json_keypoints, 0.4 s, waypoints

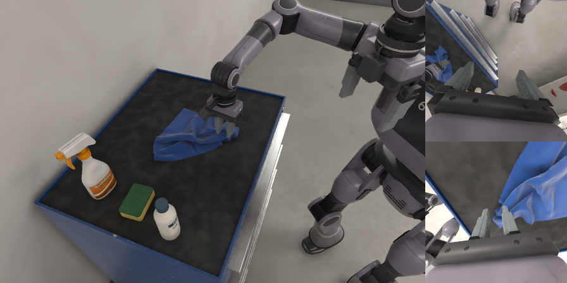R 496 -350 944, 0 1 -100, 59 -81 0, 28. L 338 -49 1228, 0 0 -100, 0 100 0, 94. Camera 756 214 1595, -24 -62 -75, -92 39 -3
{"right": {"points": [495.1, -351.0, 1064.3, 481.6, -330.9, 944.4, 509.6, -369.4, 944.3]}, "left": {"points": [338.3, -49.1, 1347.8, 338.1, 7.8, 1227.8, 338.3, -106.2, 1227.9]}}

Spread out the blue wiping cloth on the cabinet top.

{"right": {"points": [500.6, -353.9, 1048.9, 480.1, -341.0, 929.0, 521.2, -365.1, 928.8]}, "left": {"points": [338.1, -49.0, 1347.9, 338.1, 7.9, 1227.8, 338.2, -106.1, 1228.0]}}
